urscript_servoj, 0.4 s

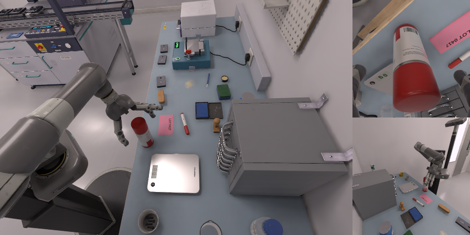R joints 92 53 109 138 -104 101 16, 418 -142 138, 16 -35 -92, 99 9 14, 144, tips 0 -86 176, 30 121 161, 0 82 178, -30 124 157. Torso joints 748. Camera 308 -607 765, 34 49 -80, 74 -67 -10
servoj([1.6097, 0.9195, 1.9048, 2.4040, -1.8110, 1.7549, 0.2788])
rq_move(13)
set_thumb([0.000, -0.086, 0.176])
set_index([0.030, 0.121, 0.161])
set_middle([0.000, 0.082, 0.178])
set_ring([-0.030, 0.124, 0.157])
set_torso([0.748])

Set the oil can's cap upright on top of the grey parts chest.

servoj([1.5842, 0.8899, 1.8996, 2.4046, -1.8308, 1.7781, 0.2632])
rq_move(33)
set_thumb([0.000, -0.080, 0.176])
set_index([0.030, 0.125, 0.157])
set_middle([0.000, 0.075, 0.178])
set_ring([-0.030, 0.125, 0.157])
